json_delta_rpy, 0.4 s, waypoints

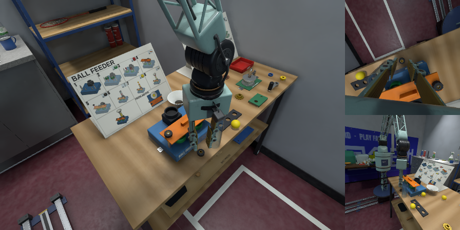R 837 -26 91, -1 1 -100, -86 51 1, 41. Base. Camera 525 -276 626, 44 57 -70, 74 -67 -8

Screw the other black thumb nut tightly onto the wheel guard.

{"arm": {"position": {"x": 1.1, "y": -0.5, "z": -61.7}, "rotation": {"roll": -0.2, "pitch": -0.6, "yaw": 0.5}}, "base": {"forward": 0.0, "left": -0.1, "turn_left": 0.0}}
